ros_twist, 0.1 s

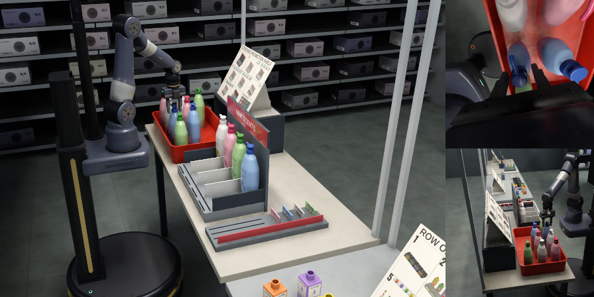R 345 177 992, 0 0 -100, 99 17 0, 50. Base. Camera -111 -1963 1799, 29 86 -43, 95 -32 -1

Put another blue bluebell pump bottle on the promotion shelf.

twist: {linear: {x: 0.000, y: 0.000, z: 0.000}, angular: {x: -0.01, y: 0.02, z: 0.00}}
gripper: {position: 0.016}
cmd_vel: {linear: {x: 0.000, y: 0.000}, angular: {z: 0.00}}
